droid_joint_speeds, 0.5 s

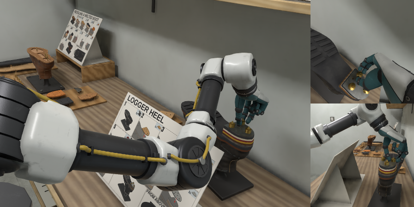R joints 38 47 72 22 -81 27, 512 -633 238, 1 0 -100, 73 -69 0, 18, tips 16 30 124, 24 63 125, 6 62 125, -10 41 57, -22 42 51. Torso joints 405. Base. Camera -267 -396 658, 90 4 -44, 7 -100 4

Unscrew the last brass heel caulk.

[0.56, -0.43, -0.79, -1.17, -0.35, 1.22, 0.80, -0.001, -0.002, 0.000, 0.000, 0.002, 0.001, 0.000, 0.002, 0.002, 0.000, -0.002, 0.012, 0.002, -0.005, 0.012, 0.000, 0.000, 0.000, 0.000]
